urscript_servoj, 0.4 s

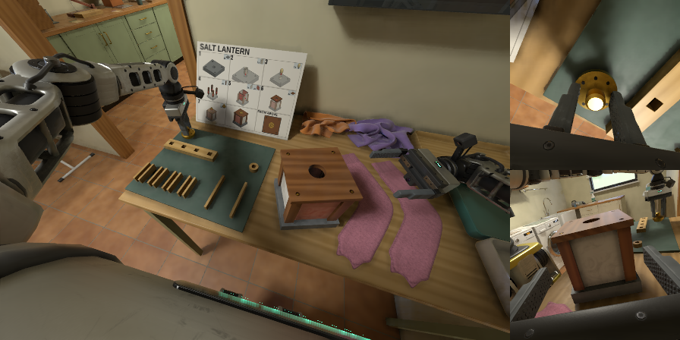R joints 57 49 -75 54 -16 102 -112, 437 -236 142, -28 96 -1, 96 28 0, 110. L joints 85 37 -110 37 106 -73 -75, 574 412 46, 0 0 -100, -96 -29 0, 36. Torso joints 468. Base. Head 14 52. Camera 113 18 474, 60 15 -79, 24 -97 0
servoj([0.9910, 0.8555, -1.3090, 0.9371, -0.2830, 1.7731, -1.9488]) # right
rq_move(0) # right
servoj([1.4815, 0.6464, -1.9137, 0.6520, 1.8527, -1.2763, -1.3023]) # left
rq_move(172) # left
set_torso([0.468])
set_base([0.000, 0.000, 0.0000])
set_head([0.2453, 0.9064])

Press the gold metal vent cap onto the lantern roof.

rq_move(255) # left
